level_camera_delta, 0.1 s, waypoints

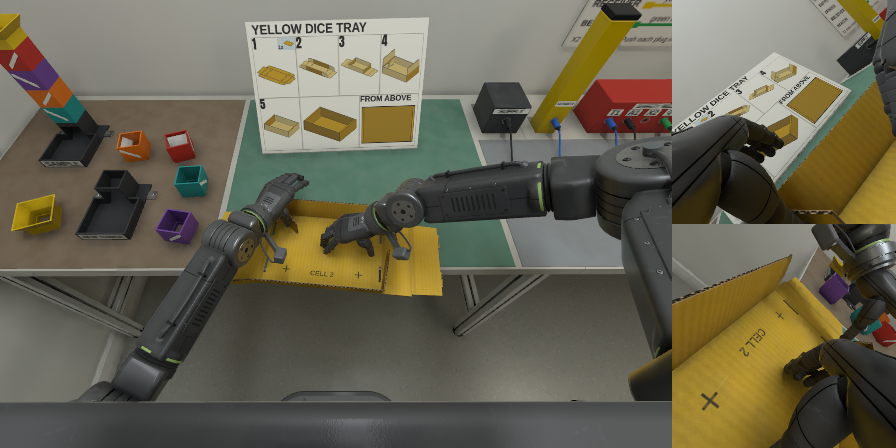R 26 613 321, -2 100 1, -100 -2 10, 81, tips 13 -10 103, 17 88 105, 3 90 105, -10 90 102, -24 88 86. L -89 567 418, 25 83 50, -38 56 -74, 81, tips 13 12 103, 18 -89 104, 4 -90 106, -11 -90 102, -24 -88 86. Base. Head 0 57. Camera 1426, 0 84 54, 100 0 0

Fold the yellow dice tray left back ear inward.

R500504500500501499500t500500501i500502500m499500501r500500500l501500500 L506500505500500500499t501499500i500499500m500501500r500500500 B500500500 E505498
